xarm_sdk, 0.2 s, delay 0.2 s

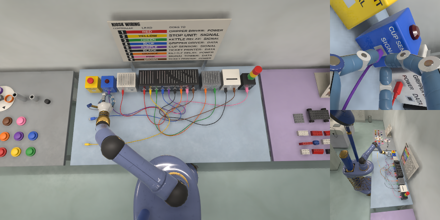R 610 401 82, 91 7 -42, 27 -85 44, 14, tips 0 -18 144, 7 4 140, -15 10 145. Base. Camera 189 39 1264, 26 0 -97, -3 -100 0
arm.set_servo_cartesian([610.1, 400.5, 81.7, 133.2, -52.4, 57.9])
arm.set_gripper_position(81)
arm.move_thumb(0.0, -18.0, 144.3)
arm.move_index(7.3, 4.3, 140.5)
arm.move_middle(-14.9, 9.8, 144.8)
base.move(0.0, 0.0, 0.0)

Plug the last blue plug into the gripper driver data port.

arm.set_servo_cartesian([572.7, 413.3, 89.0, 136.6, -49.6, 79.4])
arm.set_gripper_position(185)
arm.move_thumb(0.0, -22.9, 145.8)
arm.move_index(20.3, 11.6, 146.3)
arm.move_middle(-20.3, 11.7, 146.2)
base.move(0.2, 0.1, 0.0)
